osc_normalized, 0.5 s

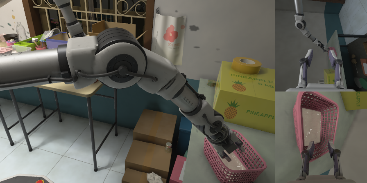R 818 -421 761, 65 -14 -75, 73 -16 66, 43. L 510 110 949, 0 -99 -11, 0 11 -99, 50. Camera 300 -670 1253, 42 75 -50, 88 -47 4

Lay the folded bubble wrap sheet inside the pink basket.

[0.018, 0.263, 0.403, 0.019, 0.125, 0.168, -0.45, 0.000, 0.000, 0.000, 0.000, 0.000, 0.000, -0.05]
